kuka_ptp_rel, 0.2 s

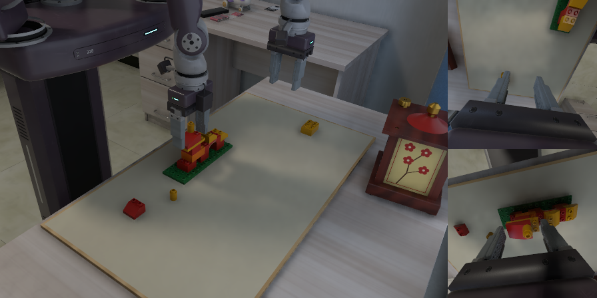R joints -40 30 41 99 -1 11 40, 311 19 97, 0 0 -100, -1 100 0, 70. L joints 12 26 26 105 0 22 79, 407 259 174, 0 0 -100, -100 -1 0, 49. Torso joints 741. Base. Camera 791 -567 583, -46 69 -57, 81 58 5

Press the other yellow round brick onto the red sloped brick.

R: PTP_REL {A1 0.06, A2 -4.12, A3 -1.45, A4 2.48, A5 0.19, A6 3.09, A7 -0.25}
